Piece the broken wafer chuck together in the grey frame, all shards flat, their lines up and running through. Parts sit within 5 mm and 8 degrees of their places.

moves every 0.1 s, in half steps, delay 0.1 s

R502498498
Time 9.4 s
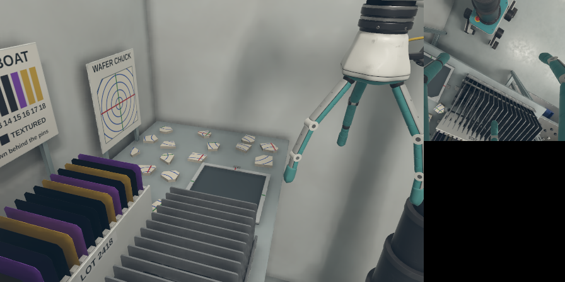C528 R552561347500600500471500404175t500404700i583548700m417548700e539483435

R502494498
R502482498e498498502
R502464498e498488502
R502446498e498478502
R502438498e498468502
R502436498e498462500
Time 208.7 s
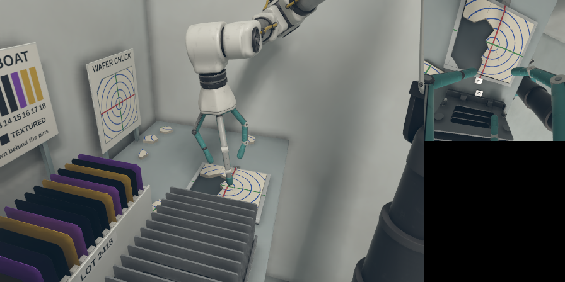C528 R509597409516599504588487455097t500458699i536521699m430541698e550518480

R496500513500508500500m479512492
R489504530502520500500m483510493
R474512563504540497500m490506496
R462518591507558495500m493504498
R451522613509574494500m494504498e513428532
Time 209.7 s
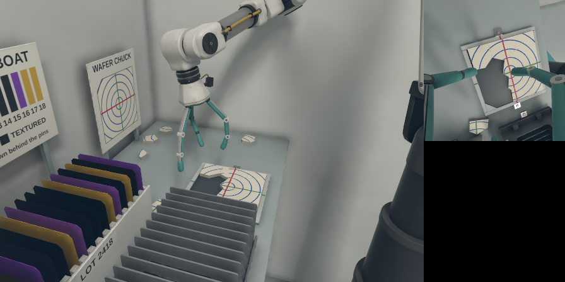C528 R496603439524597498539489408125t500458699i536521699m394561685e553503486

R446524630518584489500m494503497
R446526630518584489500m494504496
R446526630520584489500m493504495
R448526630520582487500m494504496
R448524628522582486500m497502498
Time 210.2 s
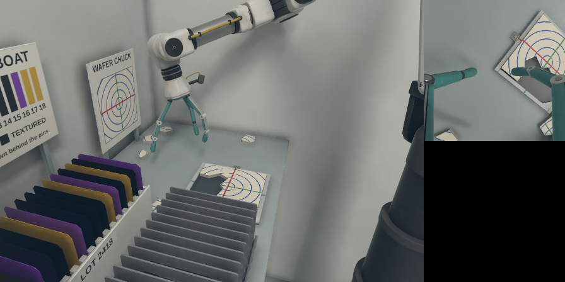C528 R485609465530595493481499402134t500458699i536521699m382568678e551508484

R449524624522578484500
R455522611522570486500
R462518593518560487500
R473512569515544492500
R483506545511528494500
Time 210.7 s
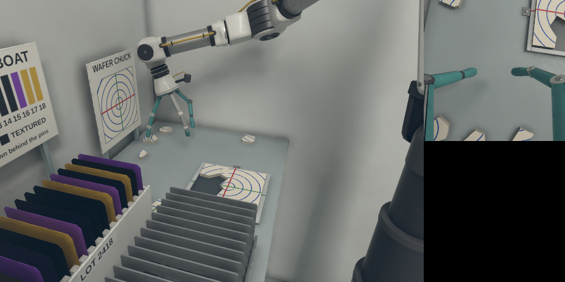C528 R475614488535593488437514424135t500458699i536521699m380569677e538519474

R492502524508514497500
R500498510506506499500
hold
R504496499
hold
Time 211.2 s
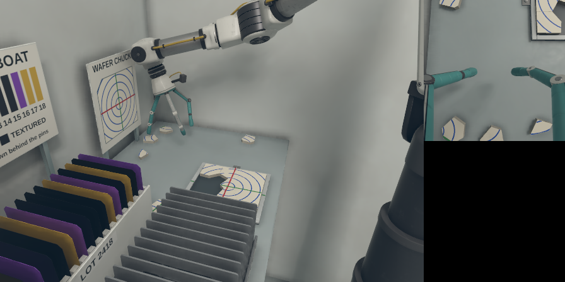C528 R473615493536593489430519431135t500458699i536521699m380569677e531521469

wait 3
R506494497
R508494497
R508494497
hold
hold
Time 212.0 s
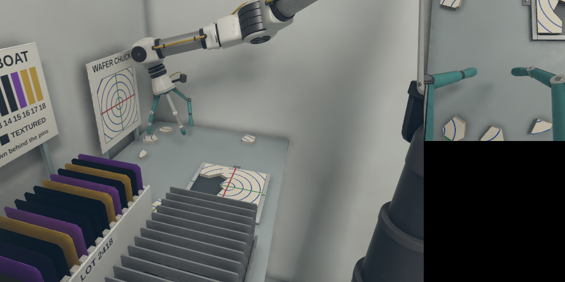C528 R473615493536593489430519431135t500458699i536521699m380569677e532521470

hold
R506502497
R506512497
R506524497
R506530497
R506526499
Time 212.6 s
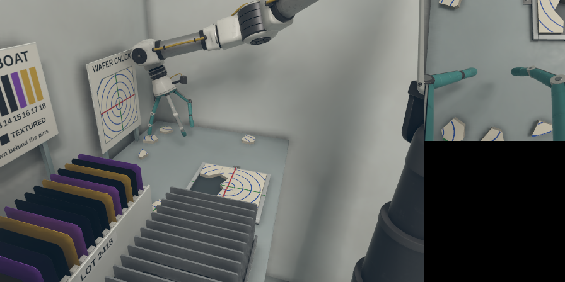C528 R474617493536593489430519431135t500458699i536521699m380569677e531522469

R508520499
hold
hold
R512504496m501499500
R517502493
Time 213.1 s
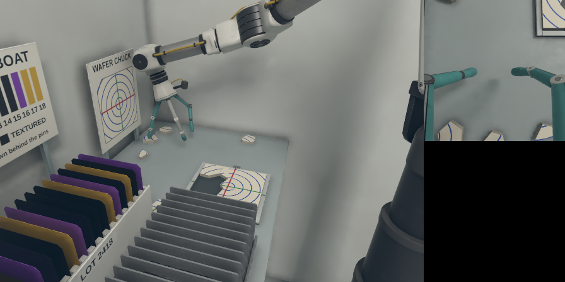C528 R474620493535593490430518431136t500458699i536521699m380569677e531523467

R531502489m501499500
R542500487m502498502
R550498484m505497505
R554496483m508495509
R550498484497500496500m506497507
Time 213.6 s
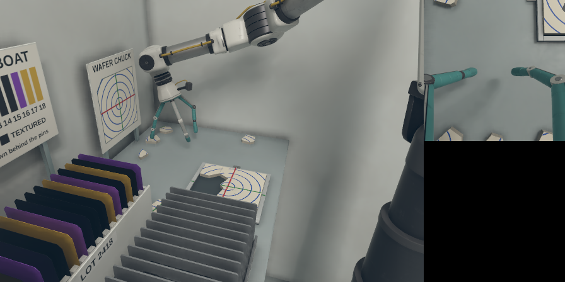C528 R477621492534593490430518431137t500458699i536521699m378570674e537522472

R544498487m508496508
R535500488m510495508
R527496492m509497507
R519484493m504499502
R513470494m501500499
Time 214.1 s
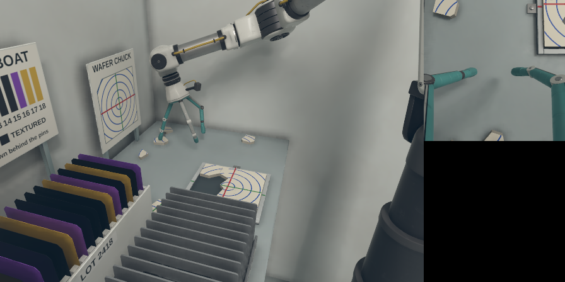C528 R485621490534594490430518431135t500458699i536521699m381569678e545520477

R510460496m497501496
R504458497m496501497
R506468497
hold
hold
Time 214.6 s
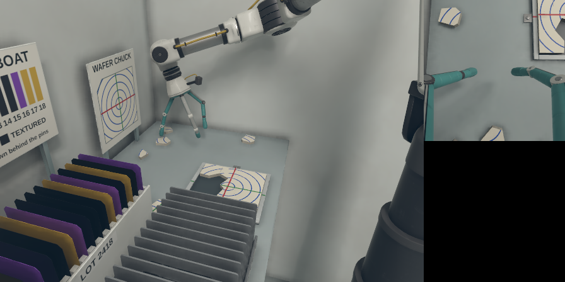C528 R486615489536593489430519431136t500458699i536521699m380570676e546516479

Rm501500501
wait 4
R502498500
hold
hold
hold
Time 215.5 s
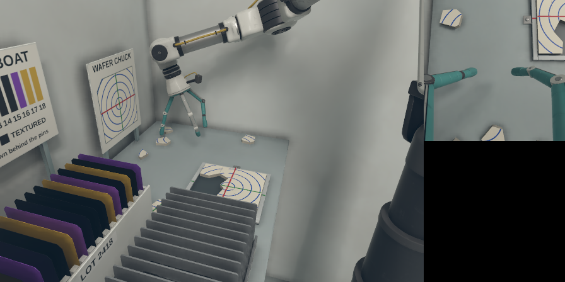C528 R486614490536593489430519431135t500458699i536521699m381569677e546516479

Rm507496505
Rm519489514
Rm520488514
Rm520488513
Rm521488511
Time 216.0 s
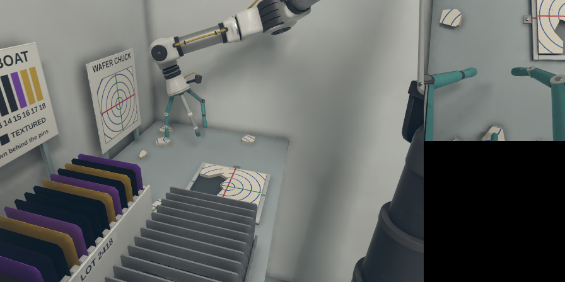C528 R486614490536593489430519431120t500458699i536521699m400558691e546516479

Rm521487510
Rm522487508
Rm519489506
Rm515492503
Rm511494501
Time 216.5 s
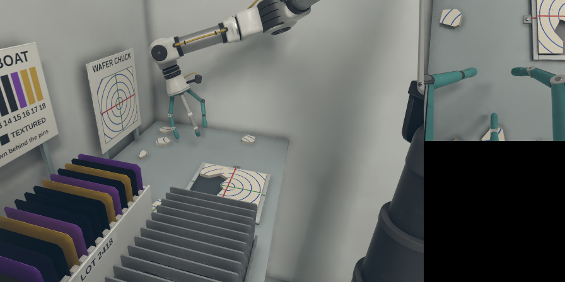C528 R486614490536593489430519431095t500458699i536521699m433538705e546516479

Rm508495500
Rm508495499
Rm507496499
Rm507496499
R502496498500498502500t500503500i498499500m485509495
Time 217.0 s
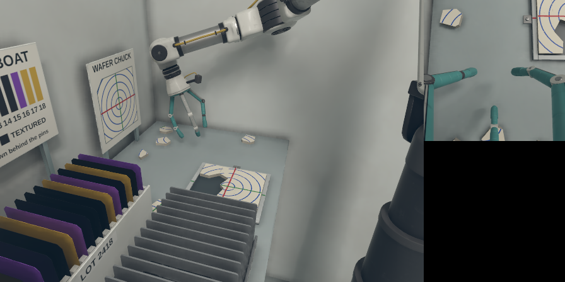C528 R486614490536593489430519431084t500458699i536521699m447531705e546516479

R496498501497490505500t500505500i496498500m488507495
R485500505493476509500t500505500m496503496
R467504509487452518500t500503500i497498500m507496499
R450506514482428525500m510494500
R438508516480410530500t500501500m510494500
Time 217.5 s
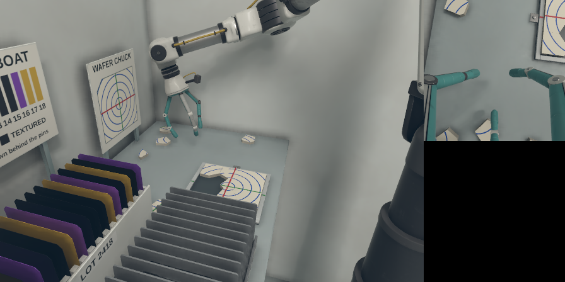C528 R483615491533594490438513423082t500463699i533519699m441534699e546516479

R432510519481398533500m510494500
R428512520483394535500m510494500
R428514520487390534500m510494500
R430514519491390532500m510494500
R432514519495394529500m510494500
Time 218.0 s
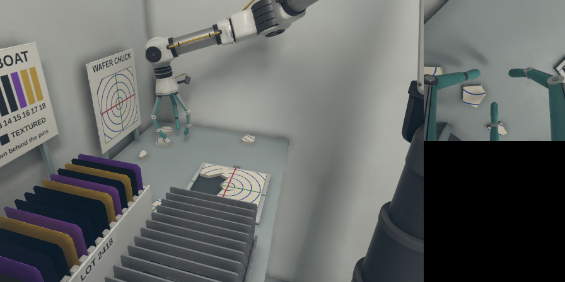C528 R467618496516599495507494400067t500464699i532518699m459524700e542517477

R440514518498404527500t500504499i495497499m503498499
R452516516502418522500t500511498i486492497m510494498
R469516509503438518500t500499500i501501500m503498500
R484516503504458512500
R496510501503476508500m498501501
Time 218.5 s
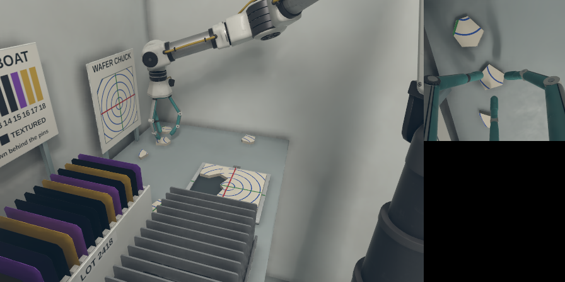C528 R455622499502600499561498421052t500468699i527515698m470517699e538519474

hold
hold
R504496497
hold
hold
hold
